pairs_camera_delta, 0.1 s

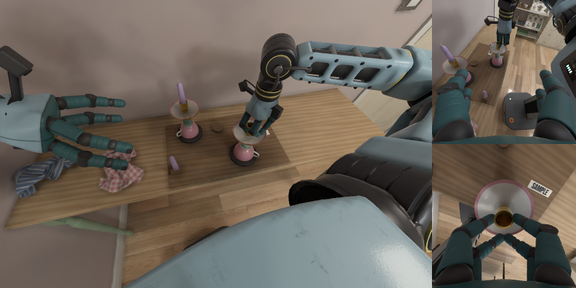R 123 -45 494, 0 57 82, 79 -50 34, 24, tips 18 -20 131, 19 20 131, -19 7 127, -19 -7 127. L -175 -24 283, 77 7 63, 44 66 -61, 112, tips 19 66 131, 19 -66 131, -19 -66 131, -19 66 131. Camera 569, 0 -56 -83

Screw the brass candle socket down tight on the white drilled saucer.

R: position x=-13 y=+3 z=-3 rotation rx=-0.1 ry=+23.1 rz=+33.9 grip=-15 thumb thumb_x=+0 thumb_y=+11 thumb_z=-4 index index_x=+0 index_y=-16 index_z=-6 middle middle_x=+0 middle_y=-2 middle_z=-1 ring ring_x=+0 ring_y=+2 ring_z=-1 | L: position x=+0 y=+0 z=+0 rotation rx=+0.1 ry=+0.0 rz=+0.0
